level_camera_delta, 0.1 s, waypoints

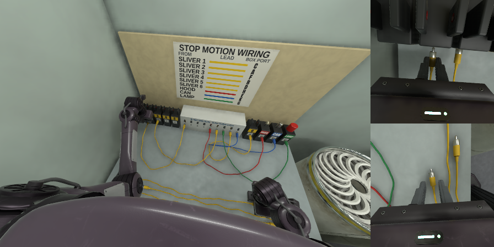R 311 641 58, 25 97 -6, -23 -1 -97, 27. L -235 610 491, 5 97 25, 98 0 -19, 13. Base. Head 10 52. Camera 679, 0 79 61, 100 0 0

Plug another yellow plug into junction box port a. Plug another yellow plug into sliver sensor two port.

R500500500500499500500 L502502504501499500487 B500500500 E499500
